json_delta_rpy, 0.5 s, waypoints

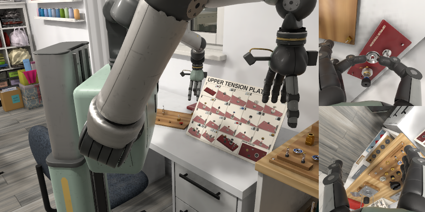R 467 -131 376, 0 0 -100, 0 100 0, 126, tips 0 -75 145, 23 74 147, 0 74 147, -23 74 147. L 277 765 108, 0 -1 -100, 23 97 -1, 22, tips 0 22 129, 23 -83 142, 0 -18 131, -23 -82 143. Base. Camera 260 -788 629, -12 93 -35, 99 11 -4

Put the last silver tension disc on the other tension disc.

{"right": {"position": {"x": 0.4, "y": -0.2, "z": -0.2}}, "left": {"position": {"x": 41.6, "y": 43.5, "z": -23.9}, "rotation": {"roll": 0.6, "pitch": -0.1, "yaw": -2.1}, "grip": 0.06, "thumb": {"thumb_x": 0.0, "thumb_y": -2.7, "thumb_z": -1.6}, "index": {"index_x": 0.0, "index_y": -0.1, "index_z": -0.1}, "middle": {"middle_x": 0.0, "middle_y": 5.9, "middle_z": -2.7}, "ring": {"ring_x": 0.0, "ring_y": -0.2, "ring_z": -0.2}}}
